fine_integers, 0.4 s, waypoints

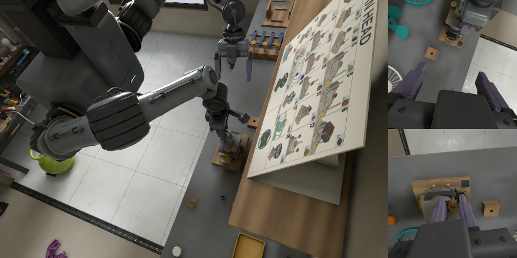R 414 31 104, 0 0 -100, -11 99 0, 25. L 414 191 218, 9 -50 -86, -98 -17 0, 94. Base. Camera 631 -364 907, -34 40 -85, 91 36 -20
41433,3077,10432,-1669,31344,14,2488,41381,19086,21810,21034,-17672,5692,9400,0,0,0

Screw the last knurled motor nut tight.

41495,3051,10383,-1622,31387,-29,0,41399,19095,21814,21034,-17674,5692,9400,0,-7,1
